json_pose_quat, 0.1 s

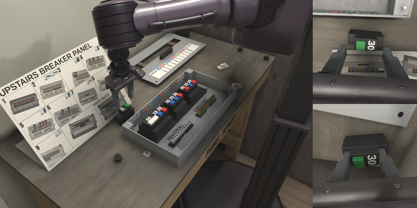R 524 -541 882, 2 -20 -98, 99 10 -1, 43. L 457 213 924, -1 0 -100, 23 97 0, 60. Base. Camera -2 859 1572, 34 -68 -65, -90 -44 -1
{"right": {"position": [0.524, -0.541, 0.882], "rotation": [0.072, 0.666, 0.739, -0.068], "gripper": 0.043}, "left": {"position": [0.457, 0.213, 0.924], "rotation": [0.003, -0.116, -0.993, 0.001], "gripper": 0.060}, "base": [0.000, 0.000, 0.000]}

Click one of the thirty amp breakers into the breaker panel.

{"right": {"position": [0.524, -0.541, 0.886], "rotation": [0.073, 0.666, 0.739, -0.068], "gripper": 0.034}, "left": {"rotation": [0.002, -0.116, -0.993, 0.001]}}
